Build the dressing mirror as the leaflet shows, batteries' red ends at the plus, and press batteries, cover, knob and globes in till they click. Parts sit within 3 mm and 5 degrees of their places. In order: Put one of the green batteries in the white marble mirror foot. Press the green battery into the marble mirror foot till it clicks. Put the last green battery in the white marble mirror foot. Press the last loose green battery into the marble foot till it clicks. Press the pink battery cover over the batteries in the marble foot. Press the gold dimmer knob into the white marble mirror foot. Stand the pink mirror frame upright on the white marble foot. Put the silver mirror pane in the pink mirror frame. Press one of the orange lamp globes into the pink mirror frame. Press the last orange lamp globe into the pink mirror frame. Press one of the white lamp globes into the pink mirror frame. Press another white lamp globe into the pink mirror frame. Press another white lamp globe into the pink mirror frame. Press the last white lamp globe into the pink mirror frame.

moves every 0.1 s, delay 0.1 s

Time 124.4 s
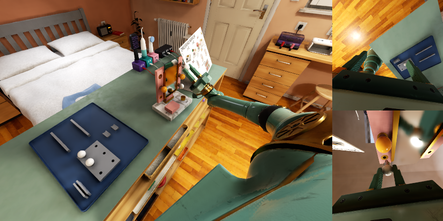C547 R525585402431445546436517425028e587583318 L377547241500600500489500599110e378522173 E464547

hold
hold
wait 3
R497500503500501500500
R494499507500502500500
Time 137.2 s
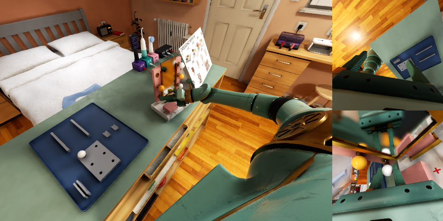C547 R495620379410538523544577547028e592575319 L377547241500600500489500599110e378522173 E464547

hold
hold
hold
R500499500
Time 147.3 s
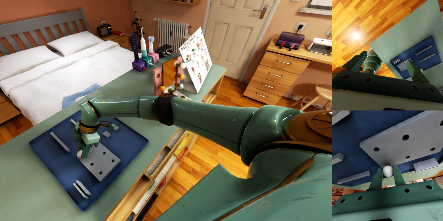C547 R412634312461583460570499428028e502572318 L377547241500600500489500599110e378522173 E464547

hold
R500491500
R502482500
R514472501
R529468504501498501500
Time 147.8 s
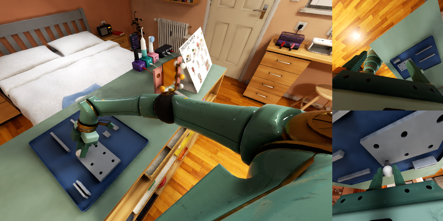C547 R412631312461583461570499428028e503571320 L377547241500600500489500599110e378522173 E464547

R547469508503493503500
R559472511504488505500
R565475515506485507500
R566477519507483507500
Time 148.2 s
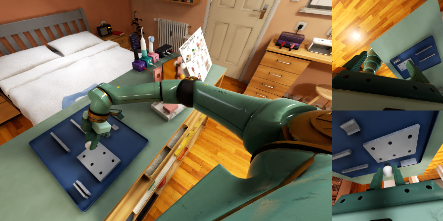C547 R429618315460583461575505434028e523567333 L377547241500600500489500599110e378522173 E464547

R564480523508483508500
R562481528508485512500
R555481532511491522500
R548481534513498533500
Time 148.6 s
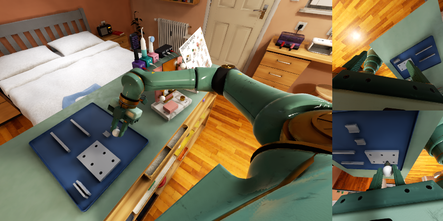C547 R455610324457582462585523454028e551561340 L377547241500600500489500599110e378522173 E464547

R542481535515504539500
R540480537516507541500
R534481536515509536500
R529484534513511531500
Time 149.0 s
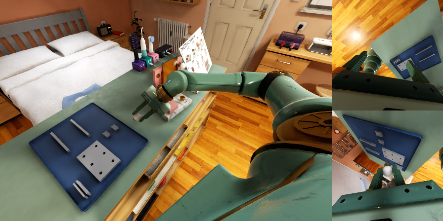C547 R471603336425562476566564461028e585562330 L377547241500600500489500599110e378522173 E464547

R526485532511512528500
R527483535509514529500e522526467
R529480539507516532500e512540463
R533478545505518531500
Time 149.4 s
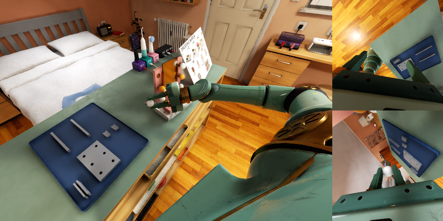C547 R484596351402521498521593468028e599568318 L377547241500600500489500599110e378522173 E464547

R536478550504516527500
R530481545503512519500
R517488533501506511500
R505494520
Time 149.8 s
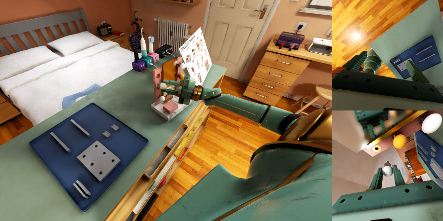C547 R497587369403485518480595474028e598583307 L377547241500600500489500599110e378522173 E464547

R500499511
R500500505500501500500
hold
hold
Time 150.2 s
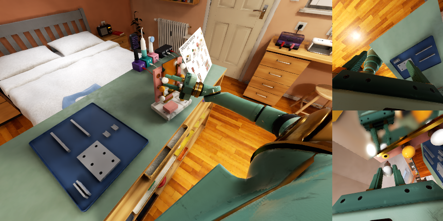C547 R498586375404481520476594474028e595584309 L377547241500600500489500599110e378522173 E464547

hold
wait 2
R498500504
R495500508
R493501510500500499500
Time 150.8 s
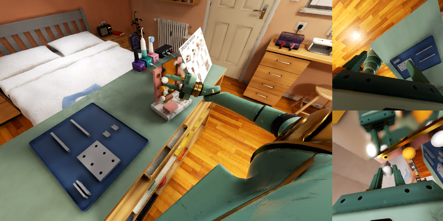C547 R497586376404481520476594474028e594584310 L377547241500600500489500599110e378522173 E464547

R493501510
R493500508500501498500
R493500507499501498500
R493500506
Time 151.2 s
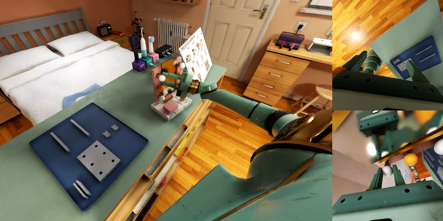C547 R494587380404483521478594475028e591585313 L377547241500600500489500599110e378522173 E464547

R494501506499500499500
R495501505
R498501502
R502502498500500500500
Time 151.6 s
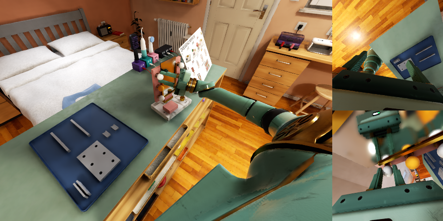C547 R493586382404483521478594474028e589584315 L377547241500600500489500599110e378522173 E464547

R504502496501500501500
hold
hold
hold
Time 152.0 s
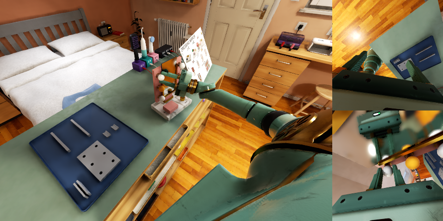C547 R494587381404481521476594475028e589585314 L377548241500600500489500599110e378522173 E464547

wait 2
R501501499499500499514
hold
R501500500500500500500
hold
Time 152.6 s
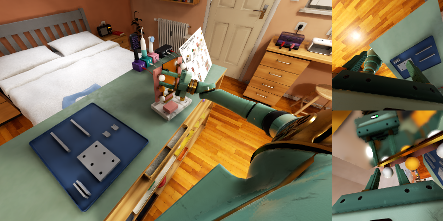C547 R494587381404482521477594475042e590585313 L377547241500600500489500599110e378522173 E464547

R504500498
R511500494
R522500489
R531500485
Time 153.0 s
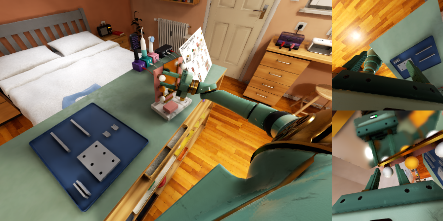C547 R496587380404482521477594475042e591585312 L377547241500600500489500599110e378522173 E464547

R538496478
R540489471
R535485471
R525488477
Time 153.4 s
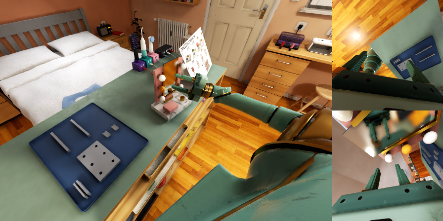C547 R510586371404482522477594475042e604579303 L377547241500600500489500599110e378522173 E464547

R514493486
R506497495
hold
hold
